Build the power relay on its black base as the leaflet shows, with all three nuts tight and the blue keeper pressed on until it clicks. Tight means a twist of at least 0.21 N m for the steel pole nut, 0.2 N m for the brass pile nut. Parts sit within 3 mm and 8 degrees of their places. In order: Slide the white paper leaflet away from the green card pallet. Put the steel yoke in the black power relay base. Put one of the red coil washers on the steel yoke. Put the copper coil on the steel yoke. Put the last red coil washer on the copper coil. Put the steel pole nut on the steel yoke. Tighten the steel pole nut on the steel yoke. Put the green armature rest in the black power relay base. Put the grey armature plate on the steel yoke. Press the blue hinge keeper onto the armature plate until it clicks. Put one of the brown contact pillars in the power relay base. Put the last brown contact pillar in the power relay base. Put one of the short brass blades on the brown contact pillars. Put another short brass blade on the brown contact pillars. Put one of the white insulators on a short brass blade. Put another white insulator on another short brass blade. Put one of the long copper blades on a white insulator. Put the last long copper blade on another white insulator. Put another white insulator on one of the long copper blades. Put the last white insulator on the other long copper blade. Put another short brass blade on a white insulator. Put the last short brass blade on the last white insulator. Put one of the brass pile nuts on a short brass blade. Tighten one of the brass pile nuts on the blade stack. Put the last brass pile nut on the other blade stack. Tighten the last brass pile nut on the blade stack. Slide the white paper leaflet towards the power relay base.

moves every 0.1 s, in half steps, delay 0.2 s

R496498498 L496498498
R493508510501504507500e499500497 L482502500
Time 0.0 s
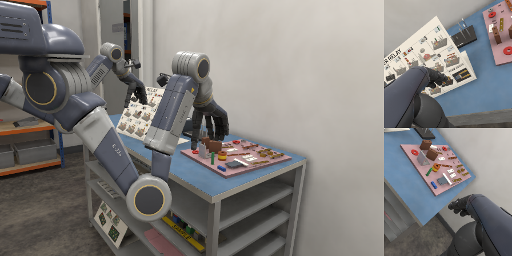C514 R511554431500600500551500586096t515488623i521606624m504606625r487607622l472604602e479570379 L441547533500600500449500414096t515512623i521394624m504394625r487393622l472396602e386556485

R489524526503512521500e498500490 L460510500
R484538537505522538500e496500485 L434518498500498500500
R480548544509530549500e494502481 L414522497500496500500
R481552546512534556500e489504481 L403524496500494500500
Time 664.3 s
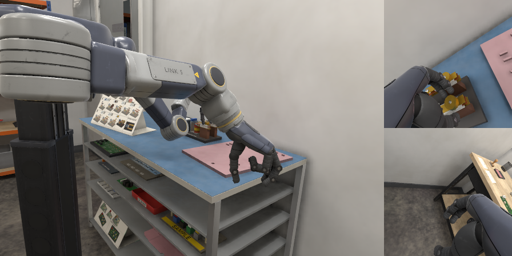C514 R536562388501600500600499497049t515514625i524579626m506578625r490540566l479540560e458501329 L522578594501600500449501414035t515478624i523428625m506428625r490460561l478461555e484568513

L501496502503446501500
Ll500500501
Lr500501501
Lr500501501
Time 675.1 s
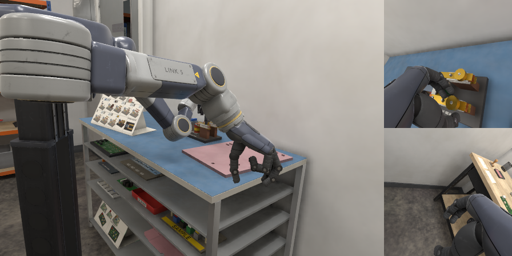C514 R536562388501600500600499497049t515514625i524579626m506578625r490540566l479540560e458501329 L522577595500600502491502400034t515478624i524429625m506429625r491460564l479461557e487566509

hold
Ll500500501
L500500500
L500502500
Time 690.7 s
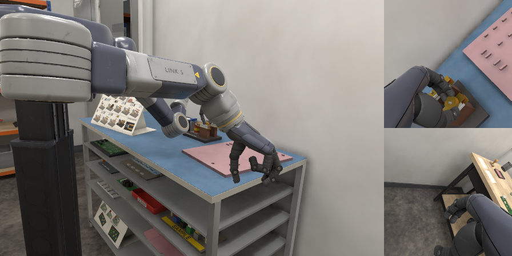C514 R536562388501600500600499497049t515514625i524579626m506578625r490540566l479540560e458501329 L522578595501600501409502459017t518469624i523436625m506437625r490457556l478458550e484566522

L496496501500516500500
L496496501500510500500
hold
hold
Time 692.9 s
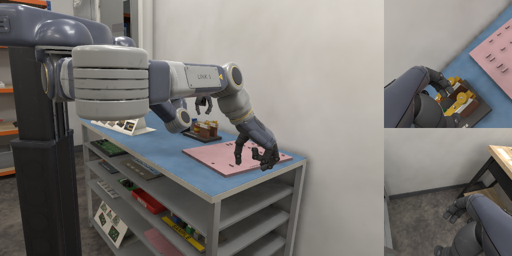C514 R542561417488594531598516492049t515514625i524579626m506578625r490540566l479540560e478510339 L514563593501600501417501445035t516478624i524428625m507428626r490460566l478461559e486563523

R522496594540510516500e540550541 L456486489498464501500
R521502592538510517500e537548545 L455490487498464501500
R520504593538510517500e534550547 L454494485498464501500
R520500593537508516500e531548549 L454490485500464500500
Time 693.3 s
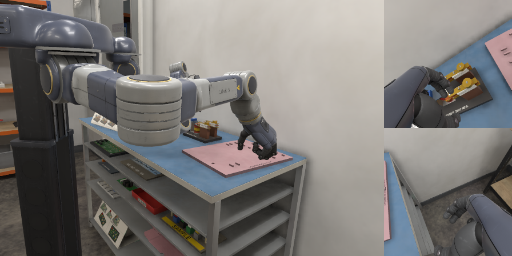C514 R548561442478576562594534492049t515514625i524579626m506578625r490540566l479540560e487520348 L503561590501600500438501421035t516478624i524428625m507428626r490460566l478461559e485566519

R518498591536508514500e528544551 L451490485500464500500
R516500588531508513500e527536554 L447488483498464501500
R513500580525508512500e524532554 L446486481498466501500
R509498564520506508500e519524545 L453488484498472501500
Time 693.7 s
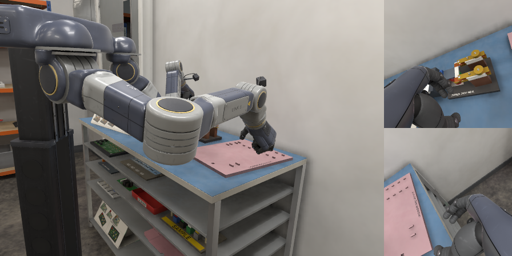C514 R552561464475553581589546498049t515514625i524579626m506578625r490540566l479540560e494529360 L492559586501600500463500407035t516478624i524428625m507428626r490460566l478461559e484567516

R506498544513504505500 L461490488499480503500
R503498522 L476494492501488502500
L491496497500496500500
hold
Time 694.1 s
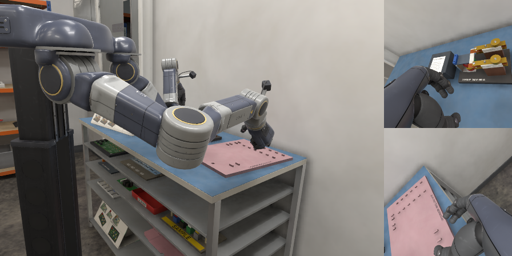C514 R554560474474544586586551500049t515514625i524579626m506578625r490540566l479540560e497533367 L485558584500600500478500402035t516478624i524428625m507428626r490460566l478461559e483568516

hold
L499500498
hold
R496498498
R495498496
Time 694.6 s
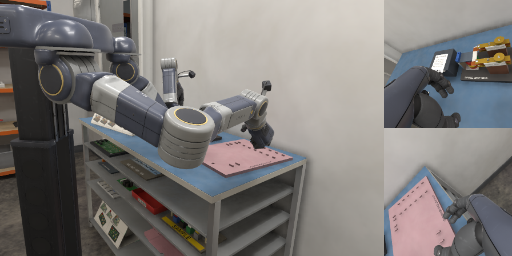C514 R554560474475544586586551500049t515514625i524579626m506578625r490540566l479540560e497533367 L484558584500600500479500402035t516478624i524428625m507428626r490460566l478461559e484568516

hold
hold
hold
B499501504
B497504515
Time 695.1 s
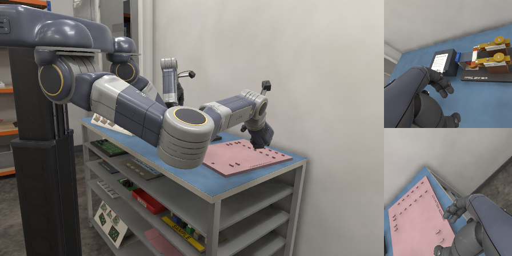C514 R554560474475544586586550500049t515514625i524579626m506578625r490540566l479540560e497533366 L484558584500600500478500402035t516478624i524428625m507428626r490460566l478461559e484568516

B493509530
B490513544
B487516555
B485518563
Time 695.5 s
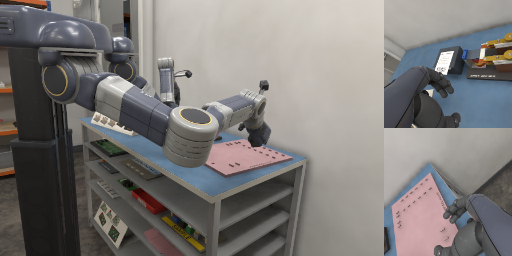C514 R551561485469543585586551506049t515514625i524579626m506578625r490540566l479540560e501533377 L474557590500600500485500401035t516478624i524428625m507428626r490460566l478461559e475568525

B484520568
B484519568
B484518564
R501498496502500499500 B486516556
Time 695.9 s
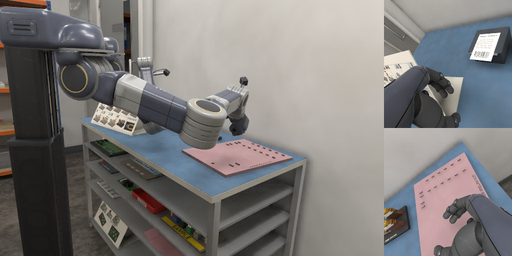C514 R534560520453544577583550522049t515514625i524579626m506578625r490540566l479540560e508533405 L438558608500600500505500400035t516478624i524428625m507428626r490460566l478461559e452568545

B490513545
B493509532
B496504516
B499502508
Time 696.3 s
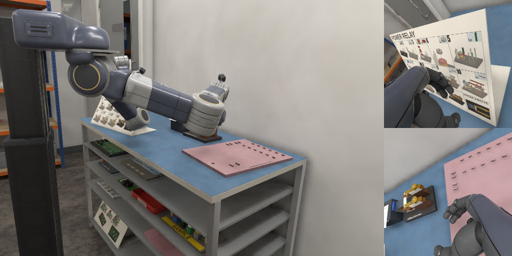C514 R516560545441544568579550536049t515514625i524579626m506578625r490540566l479540560e508533424 L407558617501600500521500402035t516478624i524428625m507428626r490460566l478461559e434568555

B501506516
B500511531
B500516545
B499521556
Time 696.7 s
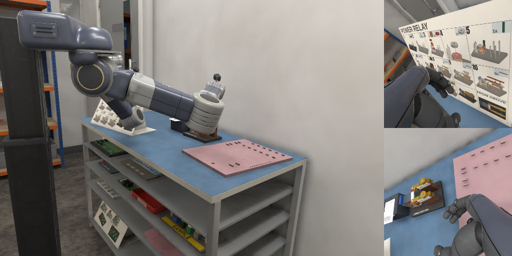C514 R512560552438543566577550540049t515514625i524579626m506578625r490540566l479540560e509533433 L400557617500600500525500403035t516478624i524428625m507428626r490460566l478461559e427568559

B499524564
B499524569
B499524569
B499523564
